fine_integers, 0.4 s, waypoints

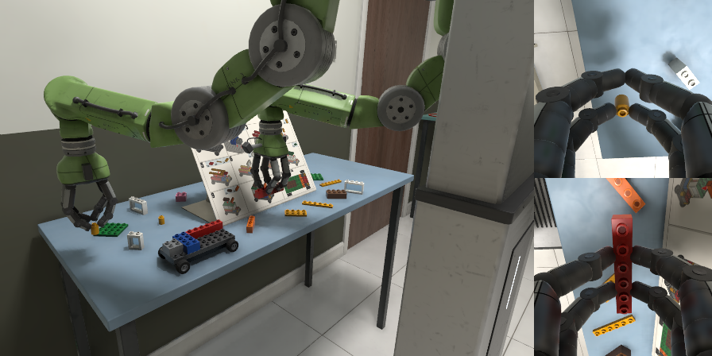R 390 -28 100, 0 0 -100, 100 -1 0, 9, tips 19 -12 145, 18 13 146, -18 13 145, -18 -13 146. L 510 394 98, 1 0 -100, -9 -100 0, 0, tips 19 8 145, 18 -5 144, -18 -14 146, -18 13 146. Base. Camera -237 587 413, 69 -66 -31, -69 -72 0
39014,-2831,10044,22242,22127,-11,900,1856,-1224,14522,1842,1276,14564,-1842,1276,14531,-1842,-1253,14553,51004,39397,9761,31373,-1342,106,0,1852,795,14470,1842,-549,14368,-1842,-1357,14624,-1842,1338,14618,0,0,0

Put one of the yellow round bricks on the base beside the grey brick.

36629,8175,10003,22402,22092,100,0,1856,778,13522,1842,-1725,12763,-1842,-1421,13133,-1842,1339,13255,49245,42445,9968,31417,-81,9,0,1852,709,14351,1842,-284,14258,-1842,-451,14287,-1842,354,14257,18,0,1
